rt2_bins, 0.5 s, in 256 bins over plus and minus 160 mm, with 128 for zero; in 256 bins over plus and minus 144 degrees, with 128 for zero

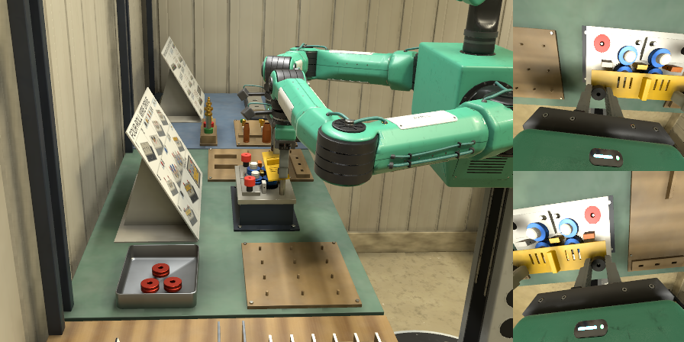R 517 -98 131, 0 0 -100, 11 -99 0, 26. L 509 70 130, 1 0 -100, -6 -100 0, 26. Base. Camera 613 1373 633, -3 -93 -36, -100 2 3

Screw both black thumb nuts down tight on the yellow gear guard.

0 128 128 128 128 128 104 168 128 128 128 128 128 104 167 128 128 128
